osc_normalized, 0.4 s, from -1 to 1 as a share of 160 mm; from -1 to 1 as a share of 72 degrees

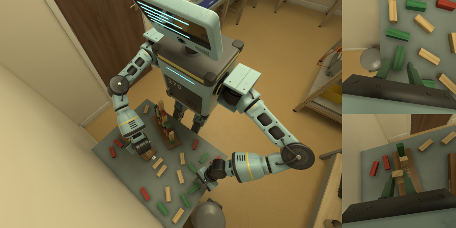R 459 -84 119, 0 -63 -78, -100 1 0, 24. L 391 364 47, 49 -13 -87, -25 -97 0, 44. Base. Camera 534 324 1009, -36 -34 -87, -65 76 -3

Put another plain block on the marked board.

[-0.060, -0.046, -0.041, -0.049, -0.003, 0.006, 0.73, 0.000, 0.000, 0.000, 0.000, 0.000, 0.000, 0.20, 0.000, 0.000, 0.000]
